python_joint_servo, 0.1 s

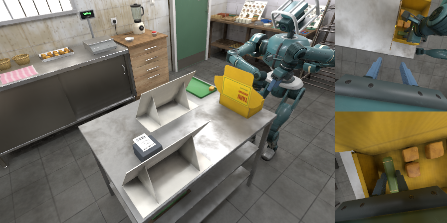R joints 89 1 -94 75 -104 83 -103, 514 66 866, 25 -2 -97, -3 -100 1, 26. L joints 116 27 -101 49 -61 99 -67, 585 211 1097, 2 -24 -97, -100 4 -3, 50. Torso joints 317. Base. Camera 1543 588 1634, -46 -65 -60, -79 61 -6
right.servo_j([1.560, 0.012, -1.635, 1.302, -1.810, 1.457, -1.797])
right.gripper.move(0.026)
left.servo_j([2.020, 0.473, -1.758, 0.863, -1.061, 1.730, -1.177])
left.gripper.move(0.050)
torso.move(0.317)
base.move(0.000, 0.000, 0.000)

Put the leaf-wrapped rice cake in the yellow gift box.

right.servo_j([1.536, 0.019, -1.651, 1.307, -1.831, 1.427, -1.789])
right.gripper.move(0.038)
